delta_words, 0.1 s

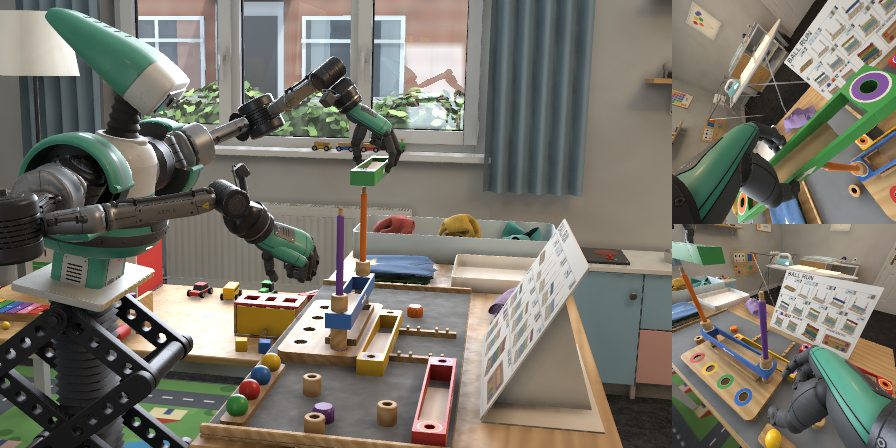R -74 356 1381, -4 85 53, 100 -1 8, 29, tips 15 16 124, 15 77 125, 6 44 74, -10 40 66, -22 40 59. L 87 201 1765, 2 97 25, -98 -3 19, 45, tips 16 -18 124, 24 -78 125, 6 -78 125, -10 -43 56, -22 -42 51. Base. Camera 549, 0 19 98, 100 -1 0

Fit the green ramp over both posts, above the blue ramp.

R right 9 down 32 near 38 cw 2 close 1t500500500i500500500m500500500r500500500l500500499 L left 12 up 1 near 33 tipaway 0 close 15t501478495i500511499m500511497r500500500l500500500 B500500500
